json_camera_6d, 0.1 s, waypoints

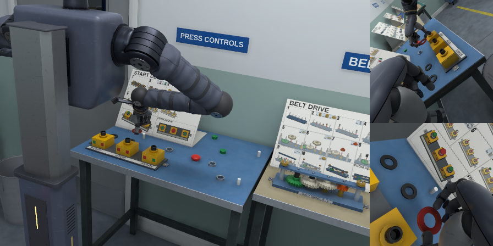R -202 37 1483, -9 92 39, -3 -39 92, 23, tips 17 20 107, 17 72 108, 6 45 64, -10 43 57, -22 42 52. L -567 -130 1598, 14 96 25, -85 -1 53, 19, tips 15 -23 125, 15 -70 125, 6 -43 74, -10 -41 66, -22 -39 59. Camera 700, 8 -92 -38
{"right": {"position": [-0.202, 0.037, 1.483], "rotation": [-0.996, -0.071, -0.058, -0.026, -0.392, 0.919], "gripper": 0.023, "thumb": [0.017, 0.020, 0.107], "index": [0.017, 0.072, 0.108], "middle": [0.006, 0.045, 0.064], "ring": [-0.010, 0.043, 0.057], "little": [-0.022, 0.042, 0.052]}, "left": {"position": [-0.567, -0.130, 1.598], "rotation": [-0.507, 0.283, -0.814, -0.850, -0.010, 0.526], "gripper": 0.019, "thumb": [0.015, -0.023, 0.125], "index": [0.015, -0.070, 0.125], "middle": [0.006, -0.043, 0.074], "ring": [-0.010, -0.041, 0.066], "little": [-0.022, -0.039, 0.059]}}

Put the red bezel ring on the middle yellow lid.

{"right": {"position": [-0.221, 0.046, 1.464], "rotation": [-0.995, -0.069, -0.066, -0.034, -0.392, 0.919], "gripper": 0.008, "thumb": [0.016, 0.023, 0.106], "index": [0.018, 0.067, 0.107], "middle": [0.006, 0.045, 0.064], "ring": [-0.011, 0.043, 0.057], "little": [-0.021, 0.041, 0.053]}, "left": {"position": [-0.567, -0.130, 1.598], "rotation": [-0.507, 0.282, -0.815, -0.851, -0.011, 0.526], "gripper": 0.019, "thumb": [0.015, -0.023, 0.125], "index": [0.015, -0.070, 0.125], "middle": [0.006, -0.044, 0.073], "ring": [-0.010, -0.040, 0.065], "little": [-0.021, -0.039, 0.059]}}
